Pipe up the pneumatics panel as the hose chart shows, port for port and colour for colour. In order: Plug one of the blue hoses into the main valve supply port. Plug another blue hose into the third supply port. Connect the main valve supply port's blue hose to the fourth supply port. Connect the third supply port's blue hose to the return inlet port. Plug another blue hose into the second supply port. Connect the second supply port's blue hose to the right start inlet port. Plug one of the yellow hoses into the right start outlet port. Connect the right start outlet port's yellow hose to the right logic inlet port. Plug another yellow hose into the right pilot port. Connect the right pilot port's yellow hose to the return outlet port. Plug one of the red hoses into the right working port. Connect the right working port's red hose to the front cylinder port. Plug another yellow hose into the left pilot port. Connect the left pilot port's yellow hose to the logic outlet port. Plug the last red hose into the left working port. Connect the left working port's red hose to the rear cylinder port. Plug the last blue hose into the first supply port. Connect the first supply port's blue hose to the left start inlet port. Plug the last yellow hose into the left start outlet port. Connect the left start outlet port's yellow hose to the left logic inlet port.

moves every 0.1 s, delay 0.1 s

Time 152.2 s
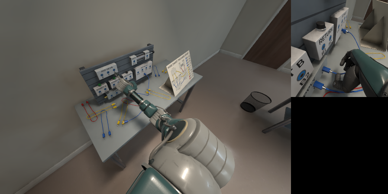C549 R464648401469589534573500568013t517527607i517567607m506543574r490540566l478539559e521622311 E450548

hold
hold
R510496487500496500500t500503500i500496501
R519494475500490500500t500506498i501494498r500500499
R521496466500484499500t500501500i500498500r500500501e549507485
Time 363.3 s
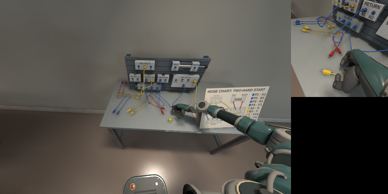C549 R556664345462590480454501589015t517526607i517568608m506543574r490540566l478539559e613583266 E495548

hold
R499500499
hold
R498500499500501500500
R490506494500503500500
R481513488500505500500
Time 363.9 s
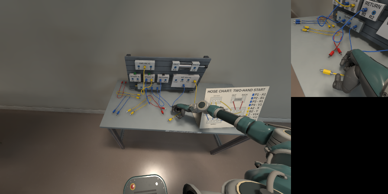C549 R555664345462590480455501589015t517526607i517568608m506543574r490540566l478539559e613583266 E495548

R478519487500506500500
R482521490500505500500
R490520494
R496517497500501500500
R499509499
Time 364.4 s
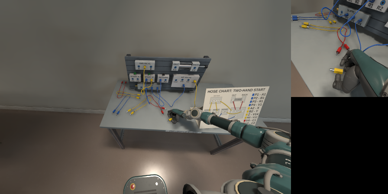C549 R548675340460590483462501592015t517526607i517568608m506543574r490540566l478539559e611588266 E495548

hold
R499503498
hold
Rt499502500i500498500
Rt499505500i500496500
hold
Ri500496501
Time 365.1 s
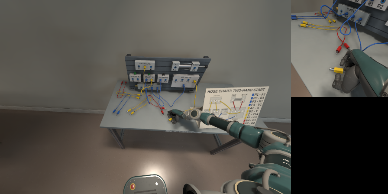C549 R548675341460590483462500592013t518527606i518566607m506543574r490540566l478539559e611588267 E495548

Ri500496501
Ri500496501
Rt500502500i501495500
Rt500503500i501495500
Rt500503500i501495500
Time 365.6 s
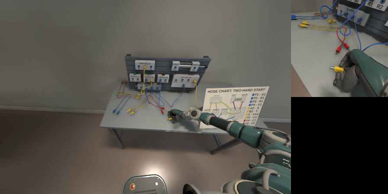C549 R548675341460590483462500592006t518531606i518561607m506543574r490540566l478539559e611588267 E495548

Rt499500500i500499500
Rt500506498i501494497m500500497r500500498l500500498
Rt500510496i501490495r500500497l501500497
Rt500511495m500500497
Ri502490496m500500497r500500497l501501497
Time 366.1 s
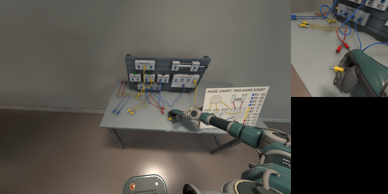C549 R548676341460590483462500592003t518533605i518558607m506543572r490540563l479539557e611588267 E495548

Rm500500497r500500497
Rt501510496m500500497l500500498
Rm500500497r500500497l500500498
hold
Rt500511495i500490495m500500497r500501497l500501498
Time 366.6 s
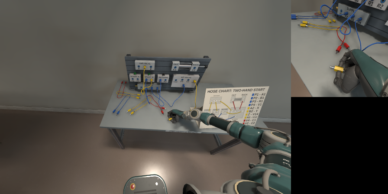C549 R548676341460590483462501592002t519534606i520558607m506544568r490540560l479540554e611588267 E495548

hold
R498499497500501500500m500500497l500501498
R498490493499503500500m500501498r500501499
R498481491499506499500t501510495l500501499
R498476494499510499500t501507497i501493498m500501499r499501499
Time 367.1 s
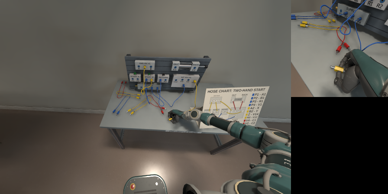C549 R548673339460590483465502594002t518534606i518558607m506544563r490542557l478541551e613584265 E495548

R497478497498512500500t501505498i501495499r499501499
R496480499498514501500t500505498
R495481501498516500500t500506497i501494498r500501499e505499489
R495481503498519500500e503510485
R496480505498522500500e501512487
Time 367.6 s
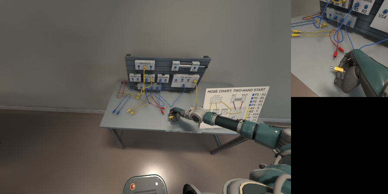C549 R547662339457590491489504599003t517533607i518558608m506545563r490543556l478542551e616580261 E495548

R495476509498527500500t501507497i501494497
R493472512498534500500t501508496i501492496
R493470514498538501500t502509495
R493470514498538502500t502511494i502491495
R493471514498538502500t502512494i502490495
